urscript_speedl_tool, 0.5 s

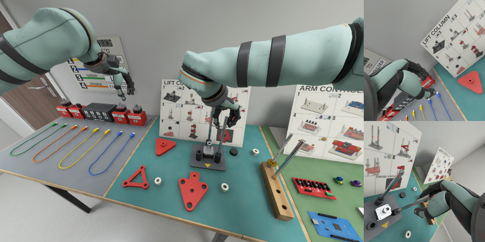R 122 249 303, 0 100 0, 97 0 25, 25, tips 13 21 105, 20 59 105, 6 58 105. L -200 173 395, 0 100 0, -15 0 -99, 33, tips 13 -17 105, 20 -62 106, 5 -62 106. Base. Camera 464, -3 60 80, 100 4 0

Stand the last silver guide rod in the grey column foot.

speedl(in_tool([-0.005, 0.007, -0.073, 0.00, 0.00, -0.02]), a=5) # right
rq_move(175) # right
set_thumb([0.000, 0.000, 0.000]) # right
set_index([0.000, 0.000, 0.000]) # right
set_middle([0.000, 0.000, 0.000]) # right
speedl(in_tool([0.000, 0.000, 0.000, 0.00, 0.00, 0.00]), a=5) # left
rq_move(152) # left
set_thumb([0.000, 0.000, 0.000]) # left
set_index([0.000, 0.000, 0.000]) # left
set_middle([0.000, 0.000, 0.000]) # left
set_base([0.000, 0.000, 0.000])
